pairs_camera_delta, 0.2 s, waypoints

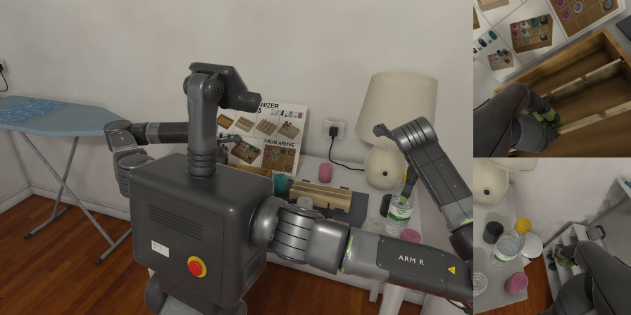R 470 94 842, 3 88 48, 88 -25 40, 96, tips 15 -12 123, 21 106 124, 4 106 125, -13 107 122, -28 104 102. L -55 74 1239, 3 96 27, -23 27 -93, 0, tips 14 -43 123, 23 -46 124, 5 -50 124, -10 -43 56, -22 -42 51. Camera 738, -4 -88 -48

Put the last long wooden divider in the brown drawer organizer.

R: position x=+0 y=+0 z=+0 thumb thumb_x=+0 thumb_y=+0 thumb_z=+0 | L: position x=+0 y=+5 z=+3 rotation rx=+0.0 ry=+0.0 rz=-0.1 thumb thumb_x=+6 thumb_y=-30 thumb_z=-16 index index_x=-4 index_y=+12 index_z=-7 middle middle_x=+0 middle_y=+13 middle_z=-8 ring ring_x=+0 ring_y=+0 ring_z=+0 little little_x=+0 little_y=+0 little_z=+0
